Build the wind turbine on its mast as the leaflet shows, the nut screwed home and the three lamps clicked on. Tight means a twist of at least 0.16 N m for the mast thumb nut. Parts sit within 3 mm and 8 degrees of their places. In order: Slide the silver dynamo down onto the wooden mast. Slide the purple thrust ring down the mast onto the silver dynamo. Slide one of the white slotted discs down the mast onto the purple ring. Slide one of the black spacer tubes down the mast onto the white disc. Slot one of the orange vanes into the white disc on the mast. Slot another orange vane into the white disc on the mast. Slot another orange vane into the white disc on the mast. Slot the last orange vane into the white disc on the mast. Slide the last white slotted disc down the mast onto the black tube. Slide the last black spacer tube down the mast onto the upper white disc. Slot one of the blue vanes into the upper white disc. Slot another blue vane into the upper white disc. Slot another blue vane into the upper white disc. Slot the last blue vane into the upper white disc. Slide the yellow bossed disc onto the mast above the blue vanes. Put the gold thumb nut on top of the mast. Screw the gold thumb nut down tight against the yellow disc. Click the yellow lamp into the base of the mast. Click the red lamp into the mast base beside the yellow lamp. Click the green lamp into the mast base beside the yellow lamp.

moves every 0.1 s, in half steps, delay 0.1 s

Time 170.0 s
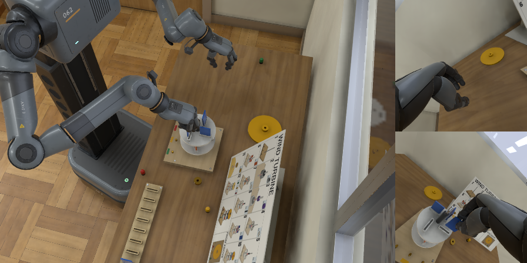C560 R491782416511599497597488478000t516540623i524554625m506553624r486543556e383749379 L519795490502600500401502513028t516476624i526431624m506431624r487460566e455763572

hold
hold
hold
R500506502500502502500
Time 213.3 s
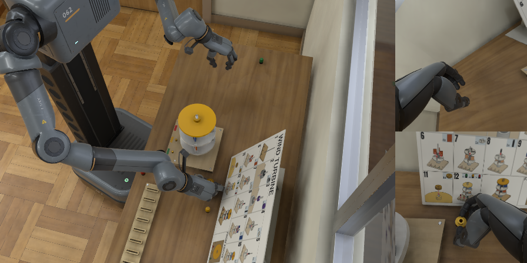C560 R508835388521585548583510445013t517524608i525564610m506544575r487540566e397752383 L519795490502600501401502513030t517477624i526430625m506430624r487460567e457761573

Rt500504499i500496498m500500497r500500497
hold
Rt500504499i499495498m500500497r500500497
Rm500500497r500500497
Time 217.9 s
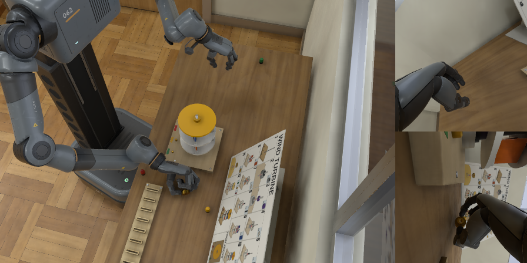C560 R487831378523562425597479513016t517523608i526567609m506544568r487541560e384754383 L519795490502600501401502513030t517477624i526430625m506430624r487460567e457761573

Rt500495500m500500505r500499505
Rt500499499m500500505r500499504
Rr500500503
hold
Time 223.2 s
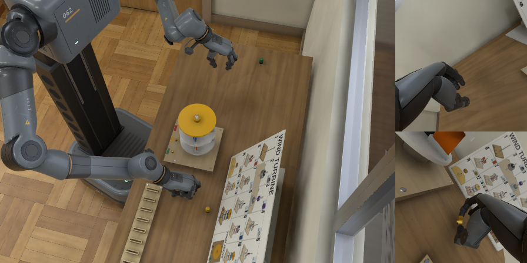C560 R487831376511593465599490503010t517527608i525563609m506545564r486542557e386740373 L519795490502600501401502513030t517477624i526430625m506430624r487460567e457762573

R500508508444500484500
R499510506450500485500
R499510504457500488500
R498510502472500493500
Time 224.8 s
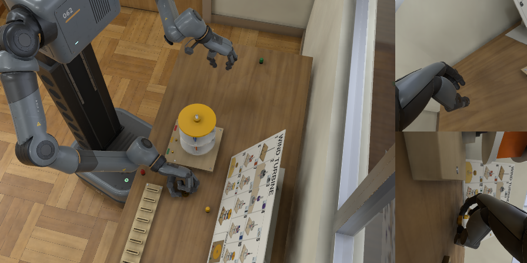C560 R487833376521564427597480511013t517525608i526565610m506545564r486542557e388751380 L519795490502600501401502513030t517477624i526430625m506430624r487460567e457762573

Rt501493499i501509499m500499503r500499503
Rt501493500i501509499m500499507r500499505
R500500500t501496500m500499507r500499505
Rt500499500m500500506r500499505
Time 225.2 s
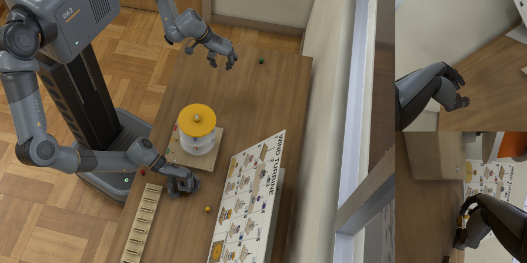C560 R487833376521564427597480511024t517518608i526573609m506543569r487541561e388751380 L519795490502600501401502513030t517477624i526430625m506430624r487460567e457762573

Rm500500504r500499505
Rm500500503
hold
hold
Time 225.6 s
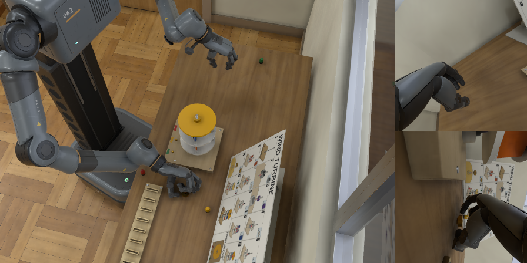C560 R487833376521564427597480511024t517518607i527575609m506543574r487540566e388751380 L519795490502600501401502513030t517477624i526430625m506430624r487460567e457762573

R500484498511500504500
R501466496526498507500e484460469
R502456489539494511500e479440457
R501458485548490515500e479430455
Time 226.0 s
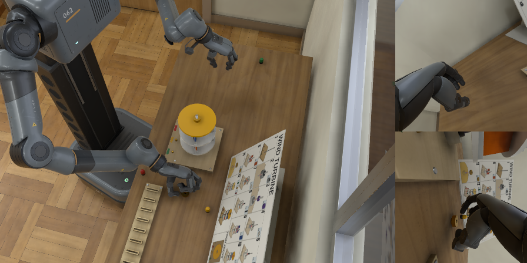C560 R487828376519577439598483510024t517518607i527575609m506543574r487540566e385744375 L519795490502600501401502513030t517477624i526430625m506430624r487460567e457761573

R501460484557486519500e487420456
R502464481561484521500e504410458
R502468481559486521500
R502472481553488520500
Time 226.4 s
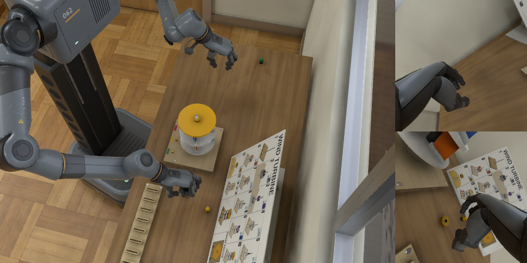C560 R487821373511597478599492515024t517518607i527575609m506543574r487540566e386726366 L519795490502600501401502513030t517477624i526430625m506430624r487460567e457762573

R503476483542492516500
R503482485529494513500
R500490492516498507500
hold
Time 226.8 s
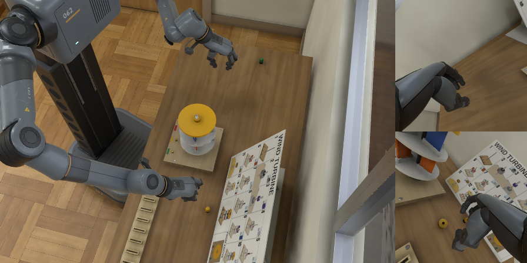C560 R488818372503600501598497518024t517518607i527575609m506543574r487540566e395712365 L519795490502600501401502513030t517477624i526430625m506430624r487460567e457762573

R498500500500500502500
R500500500
hold
hold
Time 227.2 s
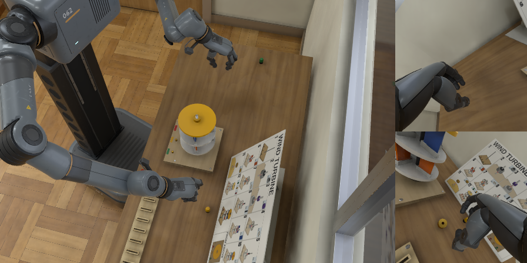C560 R487818371502600501598498518024t517518607i527575609m506543574r487540566e396711365 L519795490502600501401502513030t517477624i526430625m506430624r487460567e457762573

hold
Rt500500501i500501502m500501501
Rt500496508i500508510m500502512
Rt500485514i501519515m500510532
Rt500474513i502524511m500538545
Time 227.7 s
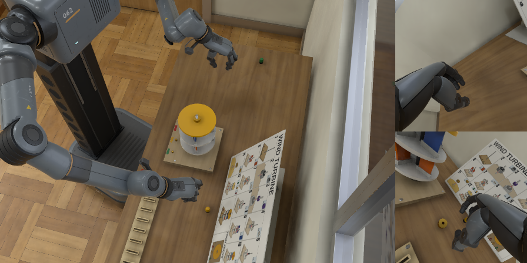C560 R487818372502600501598498518036t517512616i527585620m506545590r487540566e396711365 L519795490502600501401502513030t517477624i526430625m506430624r487460567e457762573

Rt500476506i502518504m500559535
Rm500544516
Rt500494499i500505499m500525501
Rt500497499m500511499
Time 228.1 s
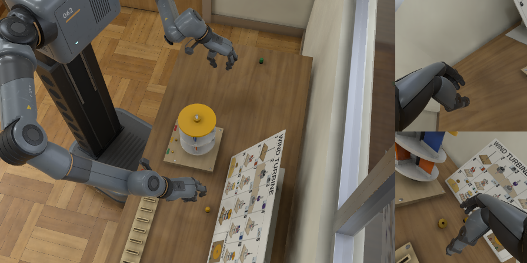C560 R487818372502600501598498518096t517489622i529604624m506600625r487540566e396711365 L519795490502600501401502513030t517477624i526430625m506430624r487460567e457762573

hold
hold
R501510504t500507502i500499501m500498500
R500522508t500514502i499493501m500492500
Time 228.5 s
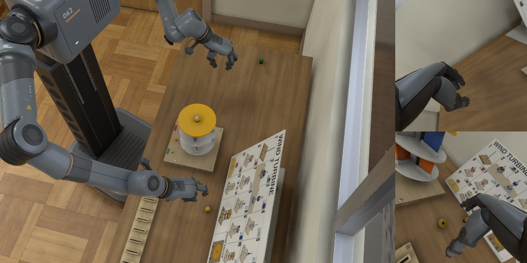C560 R487818372502600501598498518096t517489622i529606624m506606624r487540566e396712365 L519795490502600501401502513030t517477624i526430625m506430624r487460567e457762573

R498528513t500517501i499489501m500488500
R498528511t500512500i499486500m500488500
R498526511t500510500i499488500m500488500
R495526515t500508500i499488500m500488500
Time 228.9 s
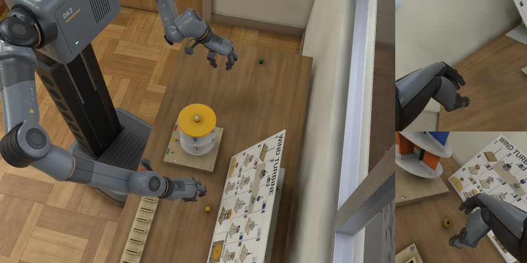C560 R487824374502600501598498518067t517506624i527590624m506591624r487540566e396718366 L519795490502600501401502513030t517477624i526430625m506430624r487460567e457762573

R496522519t500509500i499489500m500488500
R496520521i499495500m500495500
R497522515t500503500i500496500m500495500
R496522511t500505500i500497500
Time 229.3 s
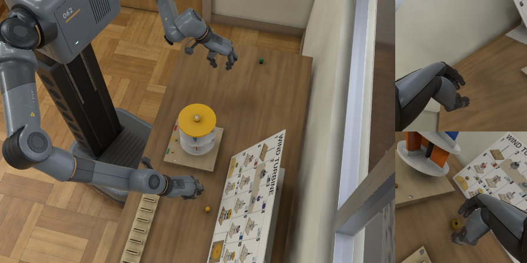C560 R486829378502600501598498518049t517515624i527580625m506581625r487540566e395723367 L519795490502600501401502513030t517477624i526430625m506430624r487460567e457762573

R499514504502500500500t499500500i500498500m500498500
Rt500506500i500496500m500497500
Rt500498500i500501500m500499500
Rt500501500i500498500m500498500
Rt500504500i500495500m500495500
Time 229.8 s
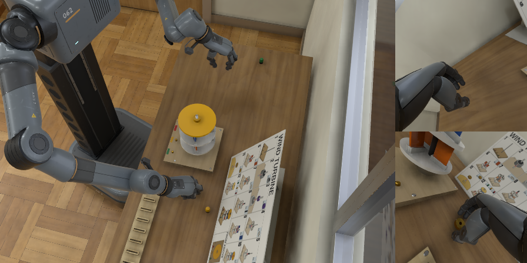C560 R486831379502600502598498518044t517517624i526577625m506577625r487540566e395725368 L519795490502600501401502513030t517477624i526430625m506430624r487460567e457762573

Ri500495500
Rt500505500i500495500m500495500
Rt500505500i500495500m500495500
Rt500505500i500495500m500495500
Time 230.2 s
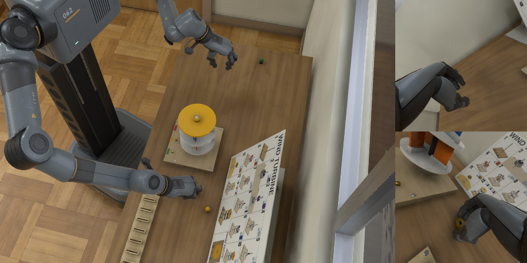C560 R486831379502600502598498518033t517521624i526570625m506571625r487540566e395725367 L519795490502600501401502513030t517477624i526430625m506430624r487460567e457762573

Rt500505500i500495500m500495500
Rt500505500i500495500m500495500
Rt500506500i500495500m500495500
Rt500506500i500495500m500495500
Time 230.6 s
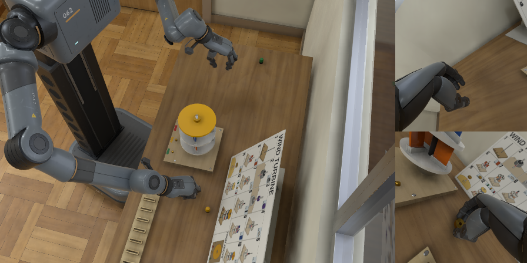C560 R486831379502600502598498518022t517526624i525565625m506565625r487540566e395725367 L519795490502600501401502513030t517477624i526430625m506430624r487460567e457762573

Rt500502500i500499500m500499500
Rt501512497i500495498m500496498r500500499
Rt502521493i499491497m500491496r500500497
Rt503528490i499487496m500488495
Rt503526491i499487496m500488495r500500497
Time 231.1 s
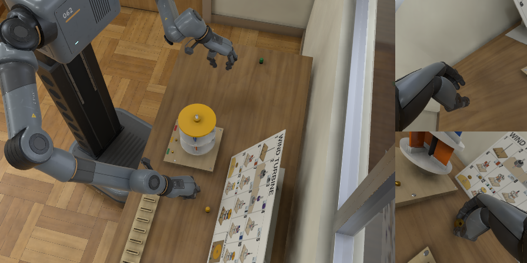C560 R486831379502600502598498518018t517529624i525564625m506564625r487540564e395725367 L519795490502600501401502513030t517477624i526430625m506430624r487460567e457762573

R500498500i499485495m500486494r500500497
R500486500t503525491r500500497
R500474500r500500497
R502470502
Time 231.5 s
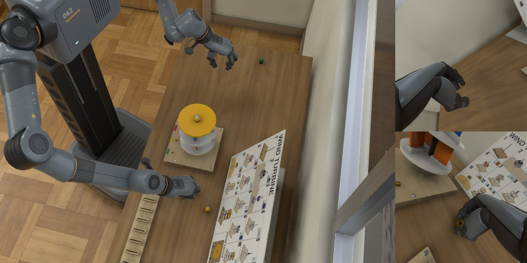C560 R486829379502600502598498518017t517529624i525563625m506563624r487540561e394723367 L519795490502600501401502513030t517477624i526430625m506430624r487460567e457762573

R500474502m500487495r500501497
R500484500
hold
Rm500487494r500501499
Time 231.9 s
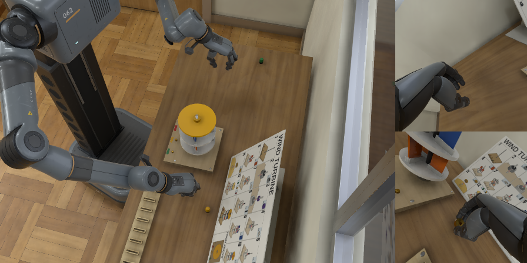C560 R486825379502600502598498518017t517529624i525563625m506563625r487541558e394720366 L519795490502600501401502513030t517477624i526430625m506430624r487460567e457762573

hold
R500498502
hold
R500498500
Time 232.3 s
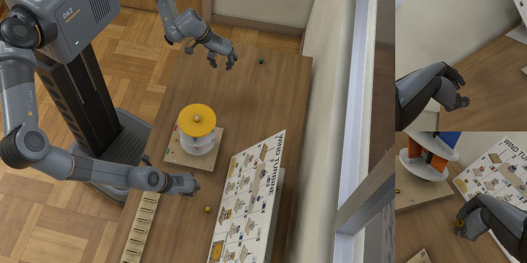C560 R486825379502600502598498518017t517529624i525563625m506563625r487542557e394719366 L519795490502600501401502513030t517477624i526430625m506430624r487460567e457762573

Re488510500
hold
R496502503e480520502
Re478530504
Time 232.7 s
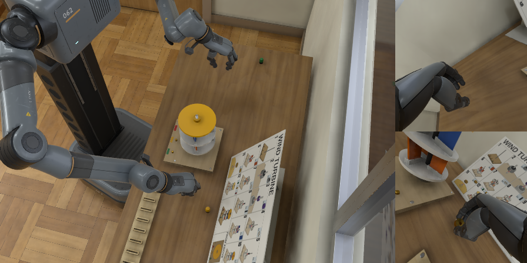C560 R486825379502600502598497518017t517529624i525563625m506563625r487542557e392722366 L519795490502600501401502513030t517477624i526430625m506430624r487460567e457761573

Re473532505
R500500500498500500500e471534508
Re470542512
Re469548516
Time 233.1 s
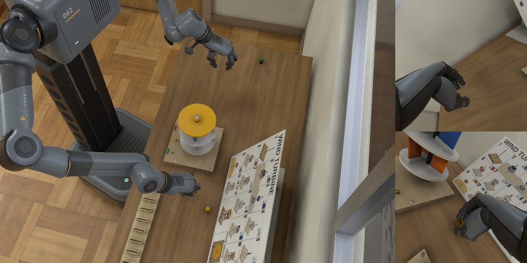C560 R486825379502600502598498519017t517529624i525563625m506563625r487542557e386730368 L519795490502600501401502513030t517477624i526430625m506430624r487460567e457761573

Re469552520
Re468556527
R500498500e472560532
Re473564538
